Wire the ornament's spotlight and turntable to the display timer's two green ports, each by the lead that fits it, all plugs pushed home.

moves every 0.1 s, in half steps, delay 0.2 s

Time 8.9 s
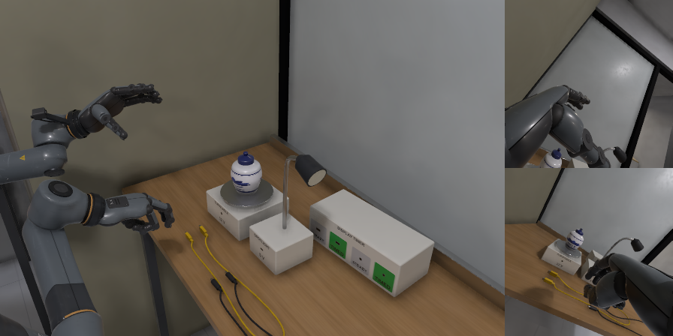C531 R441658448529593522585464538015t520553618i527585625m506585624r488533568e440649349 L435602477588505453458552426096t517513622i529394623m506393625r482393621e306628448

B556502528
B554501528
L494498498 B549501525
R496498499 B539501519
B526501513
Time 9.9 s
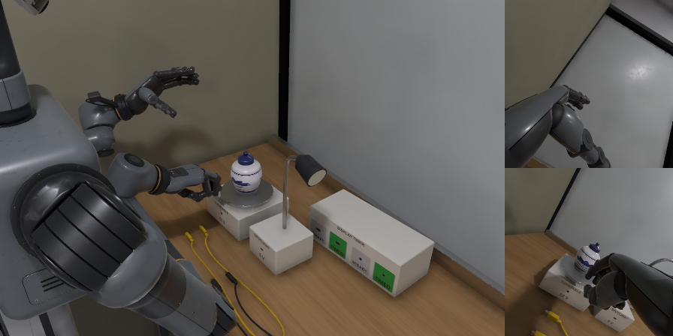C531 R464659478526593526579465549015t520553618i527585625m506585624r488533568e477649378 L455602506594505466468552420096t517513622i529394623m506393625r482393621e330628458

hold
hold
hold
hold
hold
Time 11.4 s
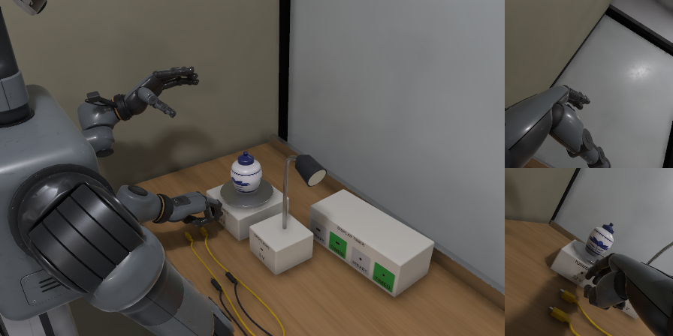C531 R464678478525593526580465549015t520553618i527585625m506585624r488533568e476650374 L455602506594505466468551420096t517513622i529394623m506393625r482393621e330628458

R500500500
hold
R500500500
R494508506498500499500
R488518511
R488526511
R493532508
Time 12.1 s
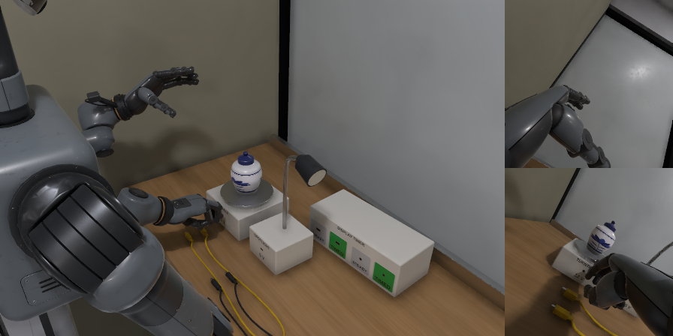C531 R464680478525593525580465549015t520553618i527585625m506585624r488533568e475651374 L455602505594505466468551420096t517513622i529394623m506393625r482393621e330628458

R497530503
R498522499500500500500
R500516500
R500512500
hold
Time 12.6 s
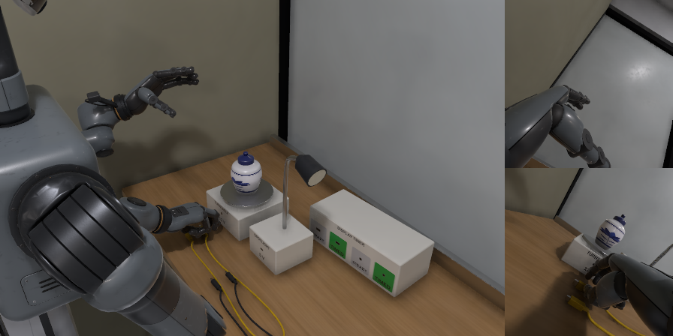C531 R462687480526593525580465549015t520553618i527585625m506585624r488533568e472651376 L455602506594505466468551420096t517513622i529394623m506393625r482393621e330628458

R500504500
hold
hold
hold
Ri499489500m500490500
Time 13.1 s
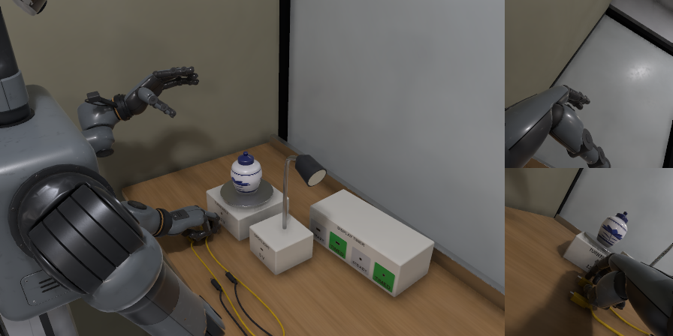C531 R462690480526593525580465549015t520553617i527585625m506585624r488533568e472651375 L455602506594505466468551420096t517513622i529394623m506393625r482393621e330628458

Ri499494502m500493503
Ri499494501m500493502
Ri499493501m500493502
Ri499491500m500490500
Ri499491500m500490499
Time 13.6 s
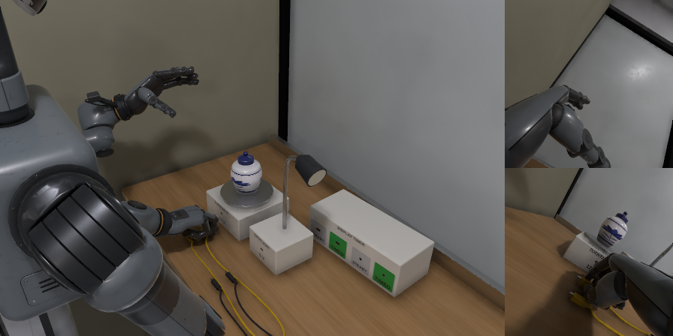C531 R462689480526593525580465549008t520553618i526578626m506578627r488533568e472651375 L455602506594505466468551420096t517513622i529394623m506393625r482393621e330628458

Rt500501500i499491500m500489499
Rt500503499i499491500m500488498
Rt500505498i499490499m500488497
Rt501507496i499490498m500488496
Rt501510495
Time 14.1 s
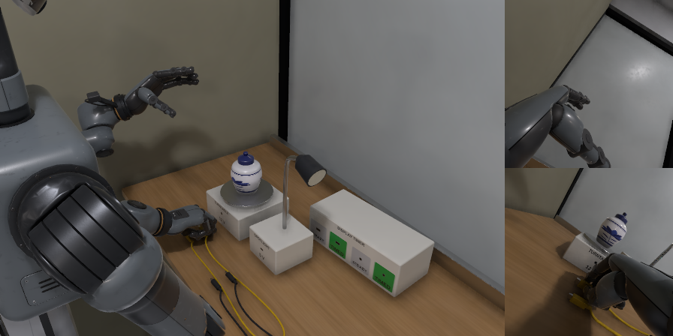C531 R462689480526593525579464549002t520551619i526570627m506570627r488533568e472651376 L455602505594505466468551420096t517513622i529394623m506393625r482393621e330628458

Rt502512493m500491497
hold
hold
hold
hold
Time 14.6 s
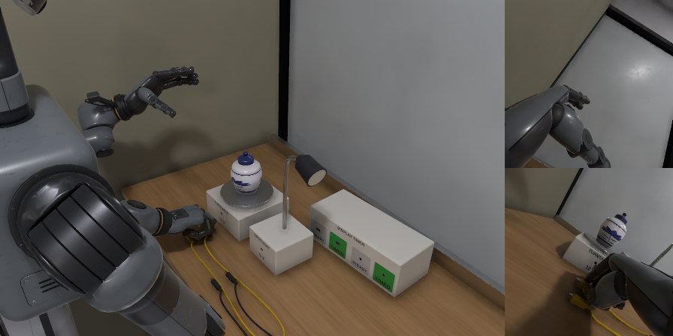C531 R462689480526593525579464549001t520551618i525569627m506568627r488533568e472651376 L455602505594505466468551420096t517513622i529394623m506393625r482393621e330628458

R499500497
R499494497
R501486498
R501478498
R501468498e509496503
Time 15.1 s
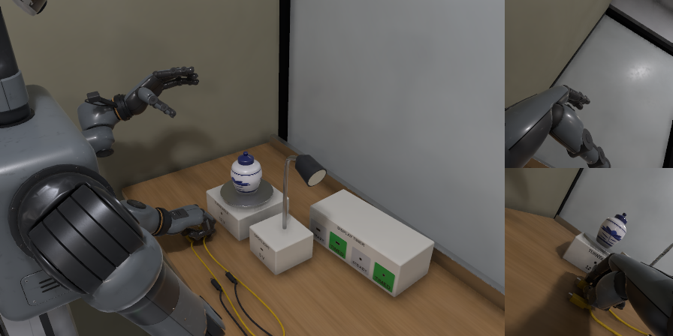C531 R462689480526593525579465549000t520551618i525569627m506567627r488533568e472651375 L455602506594505466468551420096t517513622i529394623m506393625r482393621e330628458

R502462494500502500500
R505460487504508508500
R508460477507516515500
R511462468508522520500
R514466460509526522500
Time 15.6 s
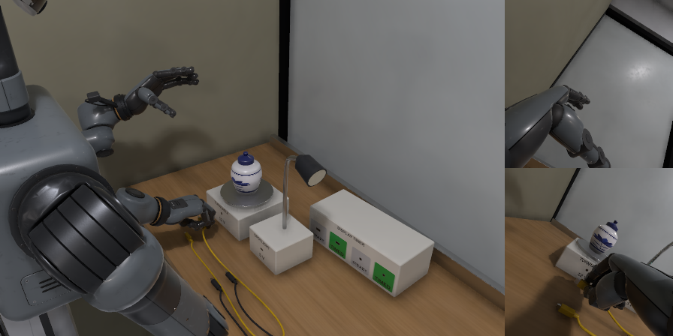C531 R462680478524594526582466547000t520551618i525569627m506567627r488533568e473651375 L455602506594505466468551420096t517513622i529394623m506393625r482393621e330628458

R515470457511526523500
R516476455513526524500e490510463
R518480453513524524500
R521480452511524523500
R523482453510524525500
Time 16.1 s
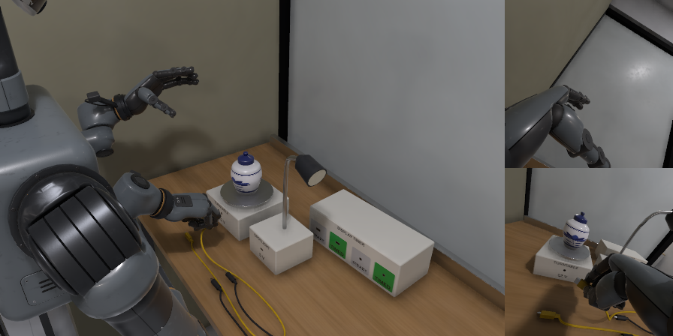C531 R465671468510594532595482523000t520551618i525569627m506567627r488533568e470654366 L455602506594505466468551420096t517513622i529394623m506393625r482393621e330628458

R525486453512524525500
R525488453513524524500
R525488453513524524500
R527490452512522525500e482504454
R531494454512520525500e483500452
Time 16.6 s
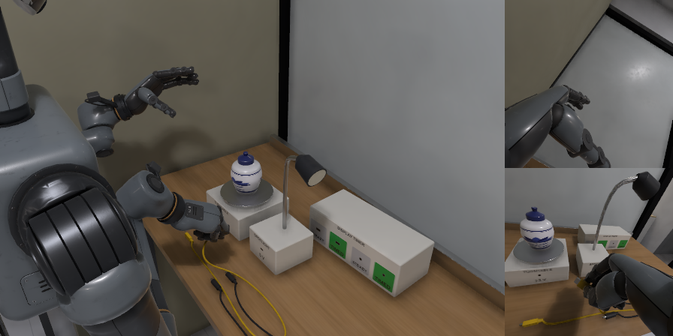C531 R471666455496590543600504500000t520551618i525569627m506567627r488533568e464657353 L455602506594505466468551420096t517513622i529394623m506393625r482393621e330628458

R535494455512522525500e476498452
R537494455512522525500
R538496456512520525500
R540496459514520526500
R541498461514520526500
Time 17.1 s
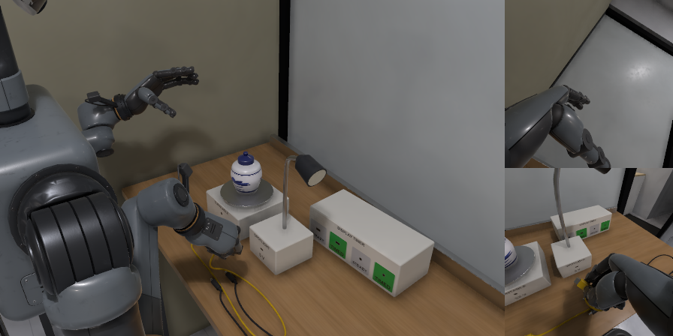C531 R479663442485581556594530482000t520551618i525569627m506567627r488533568e457657339 L455602506594505466468551420096t517513622i529394623m506393625r482393621e330628458

R542500464514518528500
R546502470514518528500e477496486
R551502475514516528500
R555502481513516530500
R560502487513514530500e500506523
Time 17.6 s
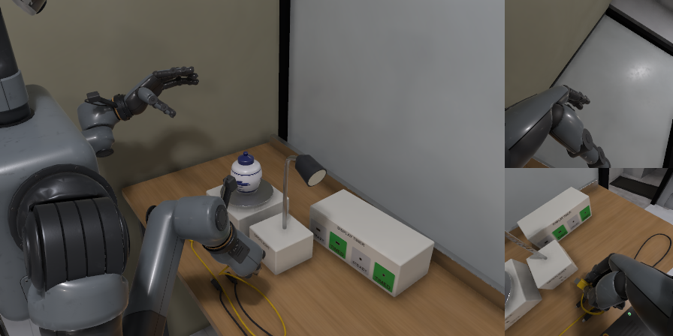C531 R489662433477569569580554473000t520551618i525569627m506567627r488533568e448656331 L455602506594505466468551420096t517513622i529394623m506393625r482393621e330628458

R565506495510512531500e531506519
R572510506510512531500e550504526
R579516521510508533500e571502533
R585520536507506534500e587496541
R587522549502504530500e589492556
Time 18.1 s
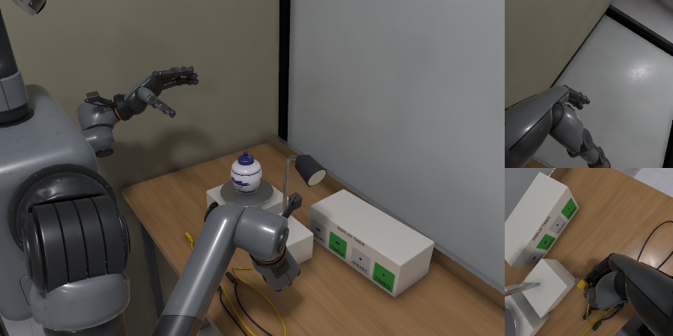C531 R508663430469549581554580472000t520551618i525569627m506567627r488533568e453657336 L455602506594505466468551420096t517513622i529394623m506393625r482393621e330628458

R582524558500500525500
R570528562498498523500
R558530560496498518500
R544530549496496511500e560472540
R533528539495496509500e557472520
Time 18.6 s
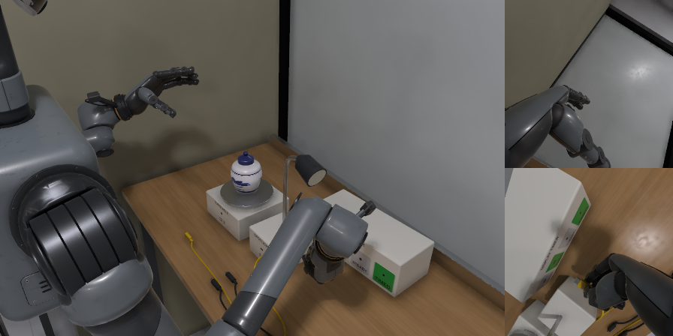C531 R530670444458536583528593475000t520551618i525569627m506567627r488533568e476654352 L455602506594505466468551420096t517513622i529394623m506393625r482393621e330628458

R523524525e537480515
R512520515497500501500e515490512
R504512508
hold
hold
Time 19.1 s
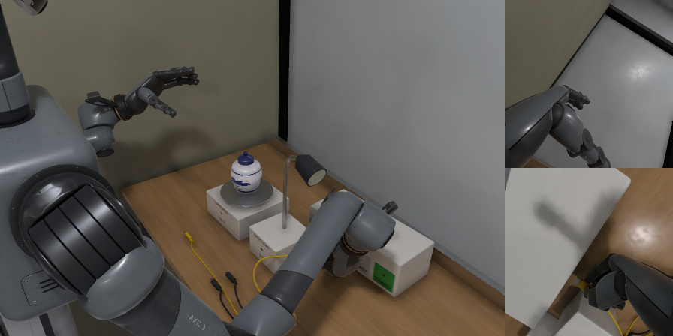C531 R538676453453534581521594473000t520551618i525569627m506567627r488533568e488648359 L455602506594505466468551420096t517513622i529394623m506393625r482393621e330628458

hold
hold
hold
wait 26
R501500503500496494500
R502502505499494489500
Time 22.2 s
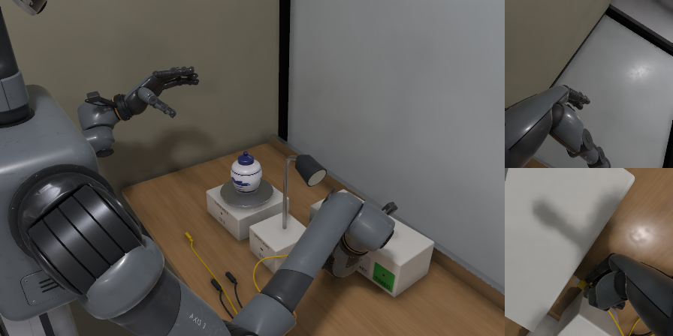C531 R538677453453534581521594472000t520552618i525569627m506567627r488533568e488648360 L455602506594505466468551420096t517513622i529394623m506393625r482393621e330628458

R502502505499494489500
R504502506
R506500506499500496500
R506500506
R505500504500500500500
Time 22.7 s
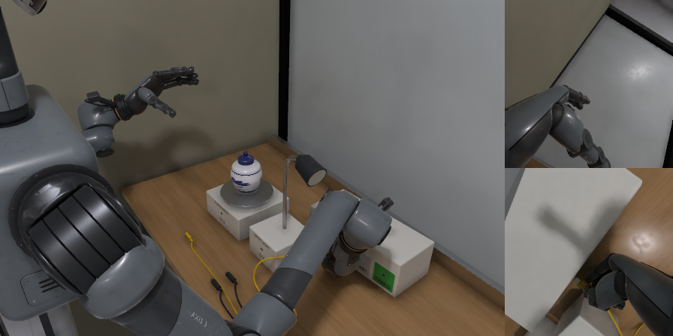C531 R539677454452538579528592473000t520552618i525569627m506567627r488533568e489647360 L455602506594505466468551420096t517513622i529394623m506393625r482393621e330628458

R503500503
R503500503
R503502503
R505502504
R507500505
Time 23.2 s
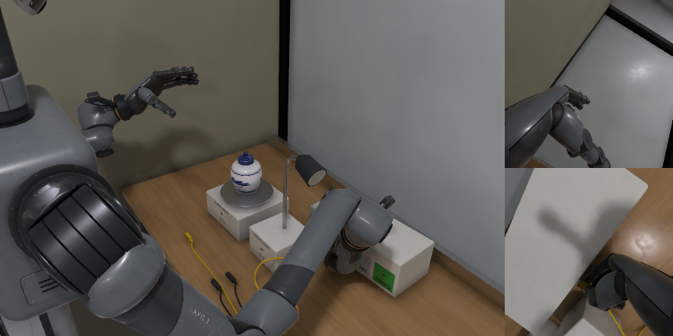C531 R540677455453539579529592473000t520551618i525569627m506567627r488533568e490647361 L455602506594505466468551420096t517513622i529394623m506393625r482393621e330628458

R510498508
R514498509
R513500511
R513500511
R511498510
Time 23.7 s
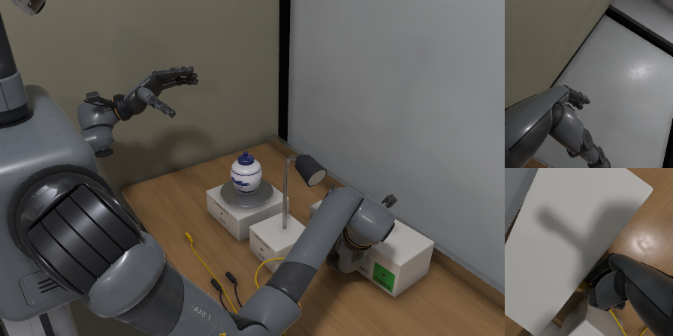C531 R541678456452539579529592473000t519551618i525569627m506567627r488533568e491646362 L455602505594505466468552420096t517513622i529394623m506393625r482393621e330628458

R510498508t502504499
R507500505t504506498
R505500504t505509497
R501498503t507513495
R499498502t507515493
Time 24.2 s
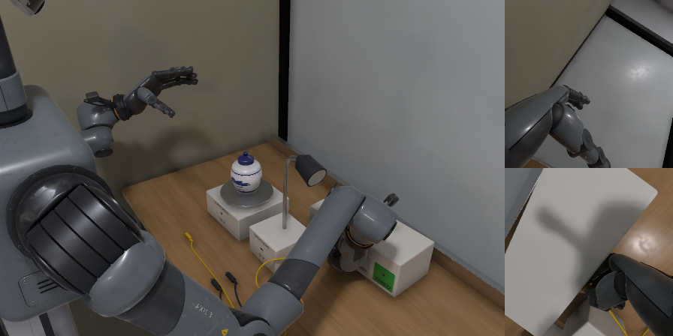C531 R542678457452539579529592473001t519550619i525568627m506566627r488533568e492645363 L454602505594505466468552421096t517513622i529394623m506393625r482393621e330628458

Rt506517491
hold
hold
R503502503t495481504i500502500m500508500
Rt493476505i500503500m500509500
Rt492474505i500504500
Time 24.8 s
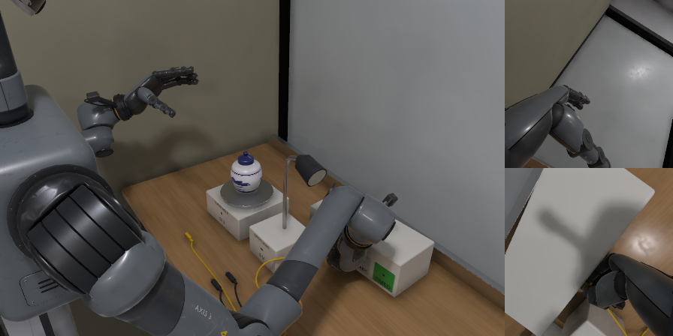C531 R542677457452539579529592473000t521551619i526570627m506567627r488533568e491646363 L455602505594505466468552420096t517513622i529394623m506393625r482393621e330628458

Rt496484503i500502500
Rt501499500i500501499m500500499
Rt503506499i500503499
Rm500499498
Ri500502499
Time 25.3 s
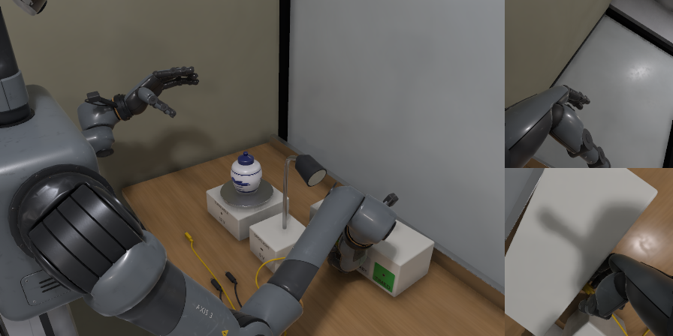C531 R542677457453539579529592473031t514526624i526573627m506575627r488533568e491645363 L455602506594505466468551420096t517513622i529394623m506393625r482393621e330628458

Ri500500499
Ri500499499
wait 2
R503496492
R508492484
R510488476
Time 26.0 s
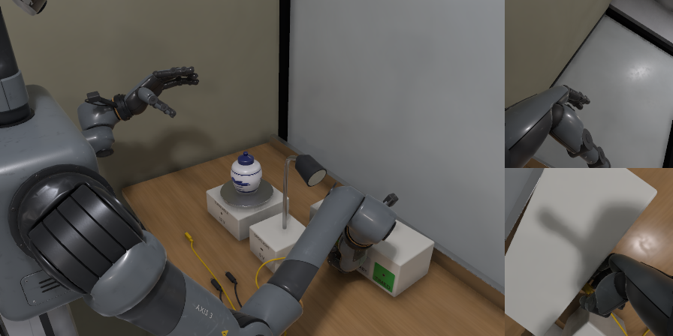C531 R542677457453539579529592473025t517533623i526574625m506574625r488533568e491646363 L455602506594505466468551420096t517513622i529394623m506393625r482393621e330628458

R512482472
R507476475501496498500
R498470474504490495500
R486454468505486491500
R474442459506480487500
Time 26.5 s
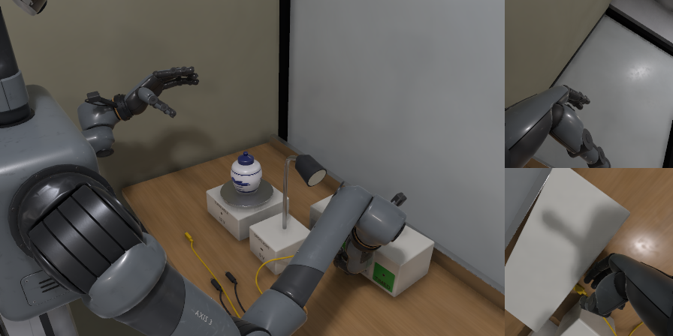C531 R544672451451539578531591474025t517533623i526574625m506574625r488533568e492646359 L455602506594505466468551420096t517513622i529394623m506393625r482393621e330628458

R460442457507474481500
R452446460506472477500
R447454469504472476500
R447464475502472477500
R449474482500472475500
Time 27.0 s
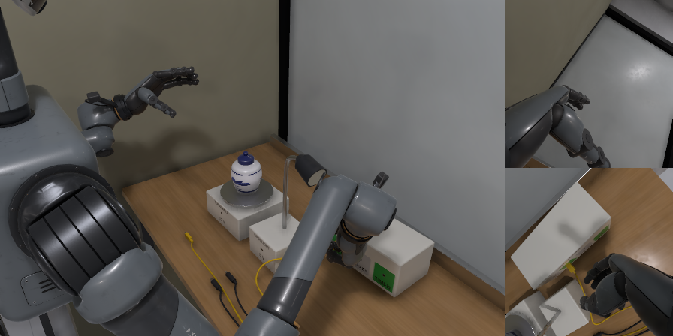C531 R536659441444543571548586486025t517533623i526574625m506574625r488533568e489648349 L455602505594505466468551420096t517513622i529394623m506393625r482393621e330628458

R451482487498472474500
R455488491496472473500
R454492497496474475500
R454496499496474475500
R453500501494474475500
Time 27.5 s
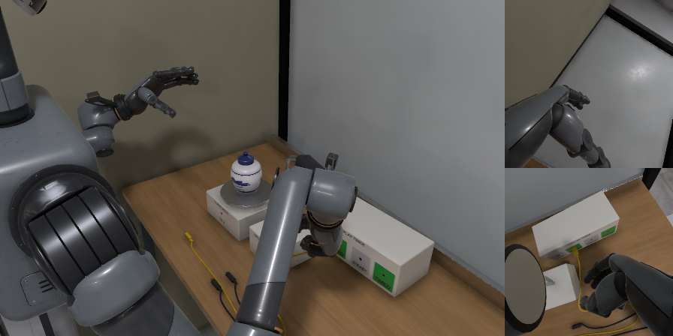C531 R520653435440561553572569502025t517533623i526574625m506574625r488533568e487648341 L455602505594505466468551420096t517513622i529394623m506393625r482393621e330628458

R455504501492476474500
R456506504492476474500
R456510504492474474500
R456512506492474474500
R459514507490476475500e522486499
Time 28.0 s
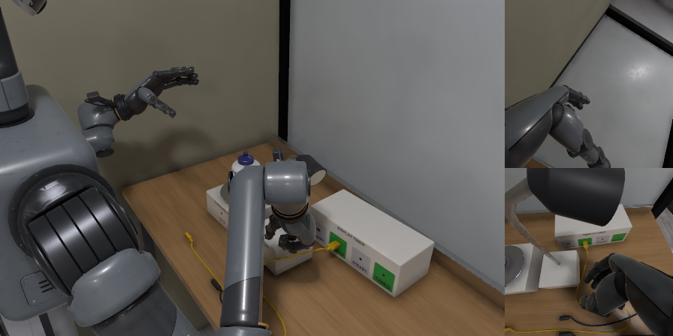C531 R508654435447578534585550517025t517533623i526574625m506574625r488533568e488646336 L455602506594505466468551420096t517513622i529394623m506393625r482393621e330628458

R461516510490476475500
R461518510490474475500
R461520510489474477500
R463522510489476477500
R465524509489476477500
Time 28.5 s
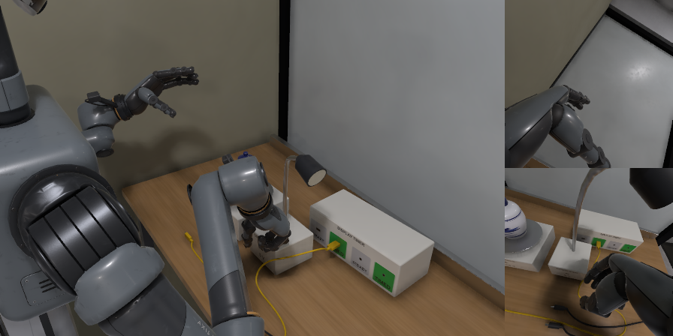C531 R497659437463592514589531534025t517533623i526574625m506574625r488533568e493643337 L455602506594505466468551420096t517513622i529394623m506393625r482393621e330628458

R470524509489476477500
R475522506490478480500
R482520504491482484500
R489518502491486489500
R493514502494490492500
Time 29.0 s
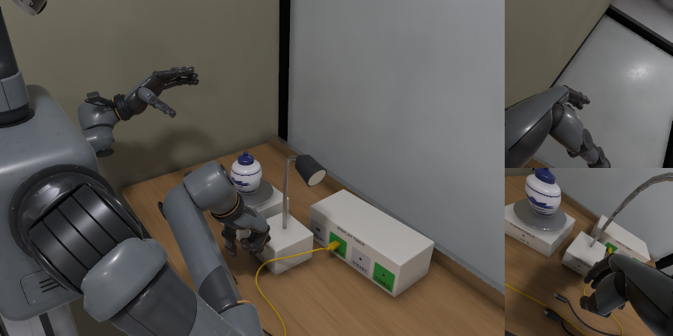C531 R489666439482598497585517550025t517533623i526574625m506574625r488533568e498641342 L455602506594505466468551420096t517513622i529394623m506393625r482393621e330628458

R497510501496494494500
R500504500499496497500
hold
R500500500500500500500
hold
